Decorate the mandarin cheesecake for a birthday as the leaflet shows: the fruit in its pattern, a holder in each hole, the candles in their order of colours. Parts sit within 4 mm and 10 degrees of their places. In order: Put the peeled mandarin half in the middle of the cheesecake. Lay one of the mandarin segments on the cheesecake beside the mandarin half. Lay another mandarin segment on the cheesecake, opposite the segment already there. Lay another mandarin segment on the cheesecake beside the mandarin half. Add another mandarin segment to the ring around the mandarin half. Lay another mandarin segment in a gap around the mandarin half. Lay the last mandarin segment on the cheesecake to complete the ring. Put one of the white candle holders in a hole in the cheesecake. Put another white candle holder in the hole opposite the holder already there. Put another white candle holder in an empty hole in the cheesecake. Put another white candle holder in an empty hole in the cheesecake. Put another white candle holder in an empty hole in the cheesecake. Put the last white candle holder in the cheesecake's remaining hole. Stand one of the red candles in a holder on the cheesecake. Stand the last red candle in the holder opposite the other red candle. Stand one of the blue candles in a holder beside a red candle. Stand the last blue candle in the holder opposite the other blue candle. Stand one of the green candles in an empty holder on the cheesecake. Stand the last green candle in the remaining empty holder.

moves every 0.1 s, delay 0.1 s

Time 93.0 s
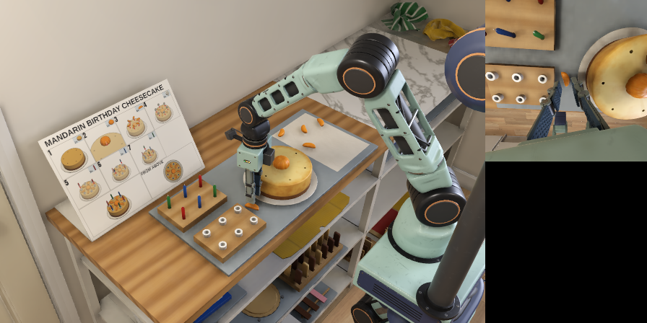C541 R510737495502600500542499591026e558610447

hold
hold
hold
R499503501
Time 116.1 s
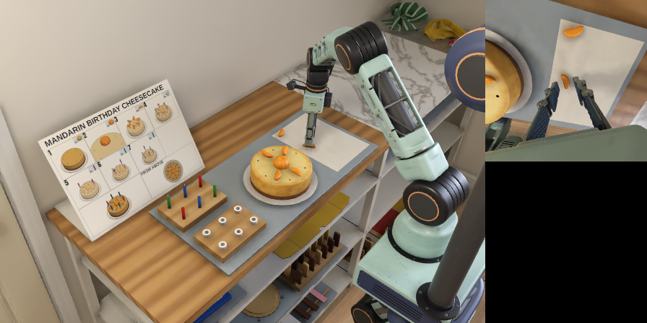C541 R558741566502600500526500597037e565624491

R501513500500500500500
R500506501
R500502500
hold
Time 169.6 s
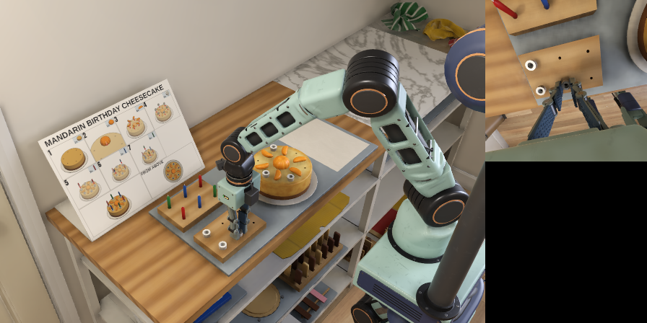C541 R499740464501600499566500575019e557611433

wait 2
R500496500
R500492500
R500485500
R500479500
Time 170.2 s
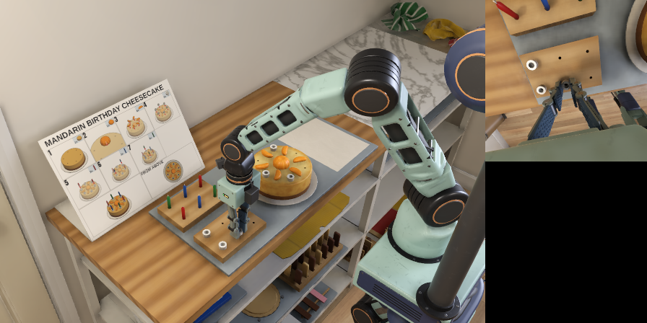C541 R499738464501600499566500575019e558610433

R500472500
R500467501
R503462504
R507463509e520489502
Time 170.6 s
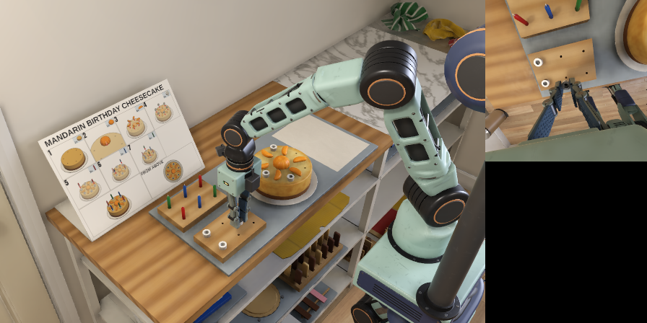C541 R499726464501600499566500575019e565606434

R512474520
R517486530
R521495536
R521499537
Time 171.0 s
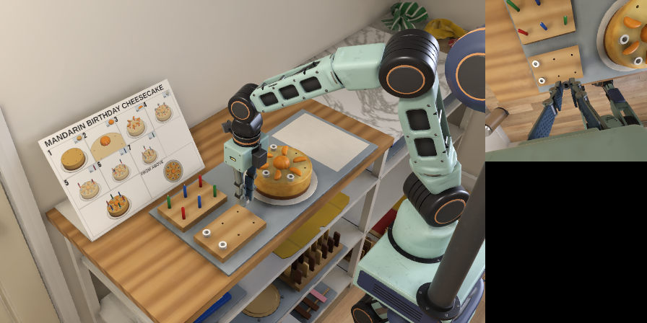C541 R504714472501600499566500575019e572602436

R521500537
R522500537
R522499537
R521499537
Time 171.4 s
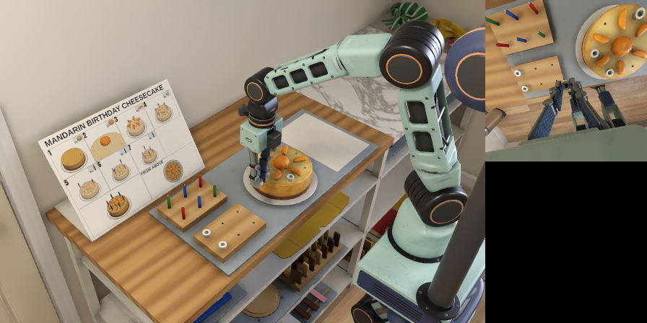C541 R514714489501600499566500575019e574601442

R522499537
R523499536
R523499536e496503509
R523499536
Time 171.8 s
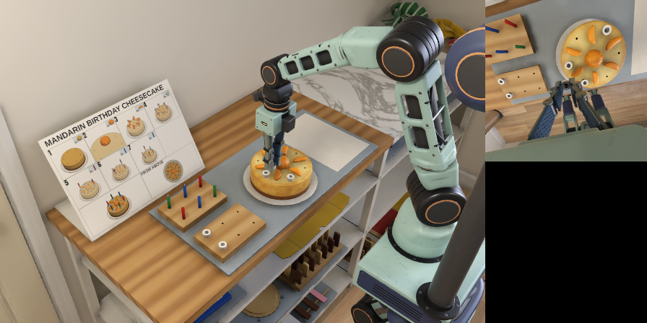C541 R524714504501600499566500575019e575601447

R522499535
R521498534
R519499532
R518500530
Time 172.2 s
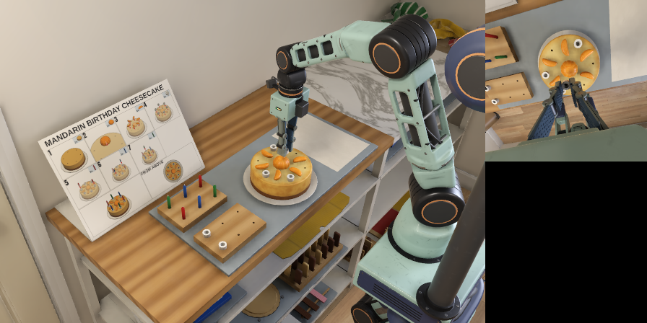C541 R533713520501600499566500575019e573603452

R516501527
R514503523
R512507520
R510512516
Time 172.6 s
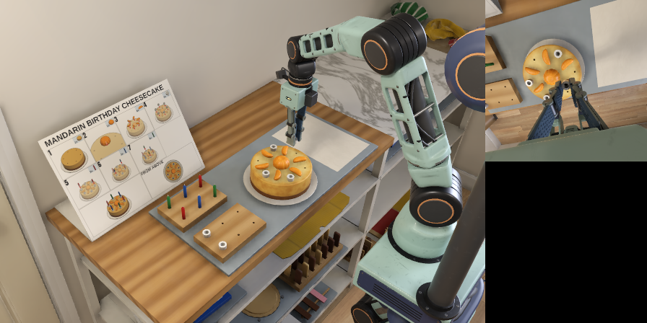C541 R540713530501600499566500575019e571605459

R505514510
R502514505
R501513502
R501511500
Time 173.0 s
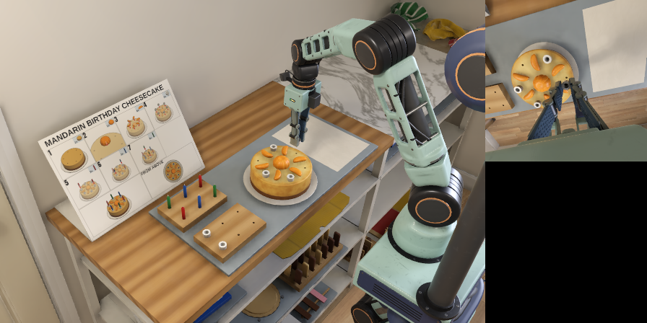C541 R543719536501600499566500575019e568608463

R500508499
R500505499
R500503500
hold
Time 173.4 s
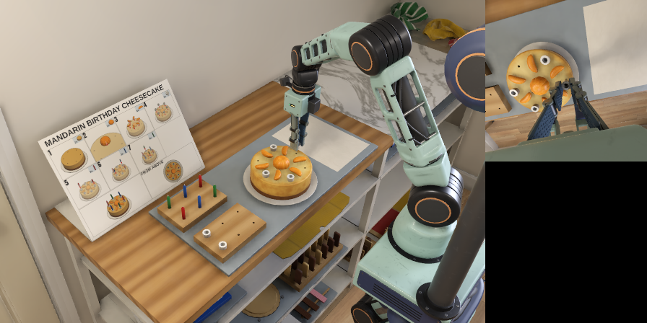C541 R544723536501600499566500575019e567608464

hold
hold
R500501500
R500502499
R500504499
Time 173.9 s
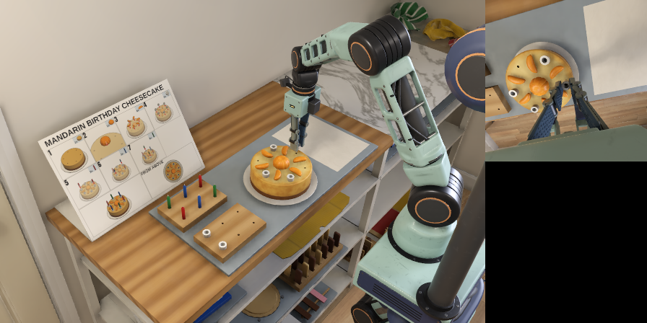C541 R544723536501600499566500575019e566609464

R500505500
R500506501
R499505500
R499503500
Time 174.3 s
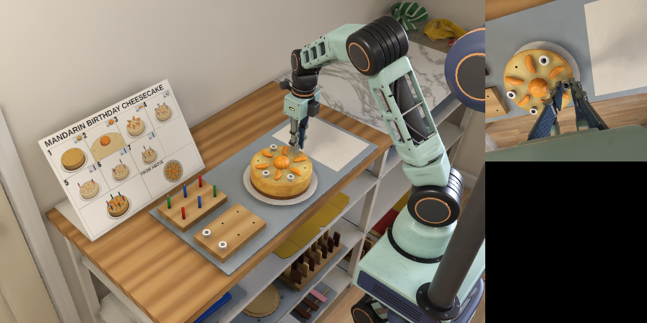C541 R544726536501600499566500575019e566609465

hold
hold
hold
R500502500
R500504500
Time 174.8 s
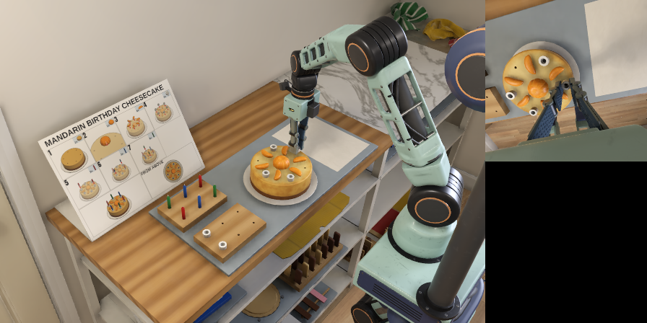C541 R543726536501600499566500575019e565610465

R500505500e495503500
R500505500
R500505499
R500505499
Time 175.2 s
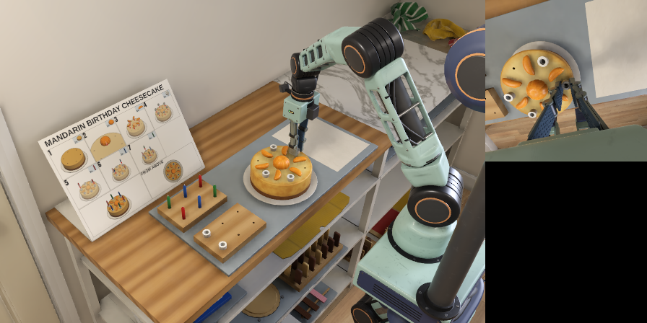C541 R543728536501600499566500575019e564610465

R500504500
R500505500
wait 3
R500503500
R500502500500500500514
R500501500500500500508
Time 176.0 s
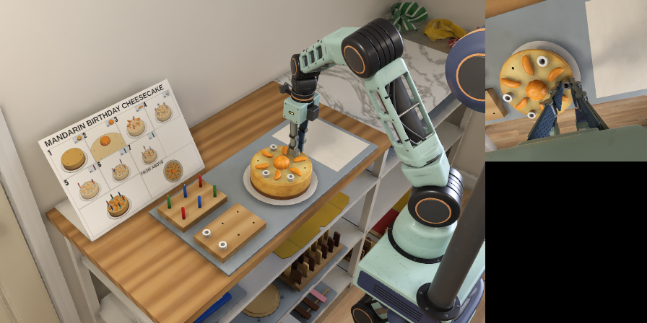C541 R543729536501600499566500575019e563611466

hold
hold
hold
hold
R500494500
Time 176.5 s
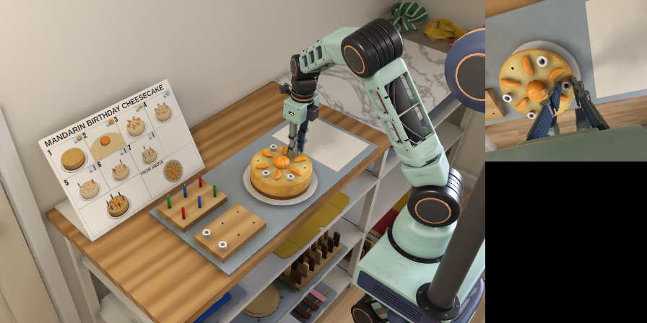C541 R543729536501600499566500575027e563611466

R500487499
R499478496500501500500
R495474491500502500507
R486478479500505500500
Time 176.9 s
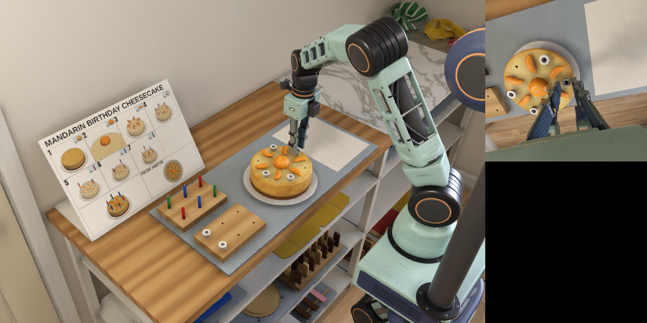C541 R543724536501600499567500574027e566609464

R478486467500508500500
R474495461500511499500
R472501458499512499500
R472504459499513500500e496498479
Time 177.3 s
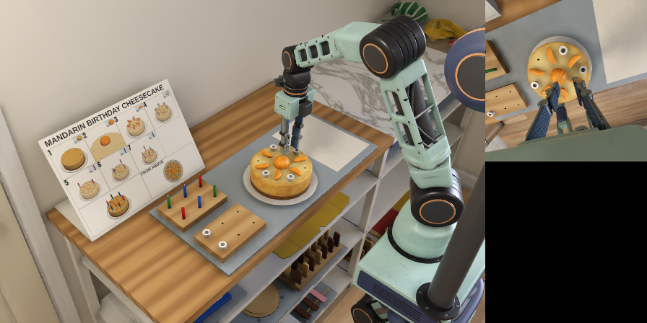C541 R535717523501600500575499566034e570604454

R472503458499514501500e497498478
R473501457500514500500
R473501457500515500500
R473501459499515500500
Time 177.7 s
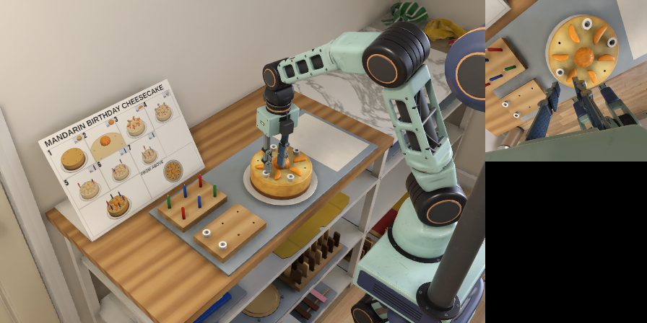C541 R523718504501600499587499550034e569604444

R473502459499515500500
R472501458499516500500
R474500459500516501500
R474500460500515501500
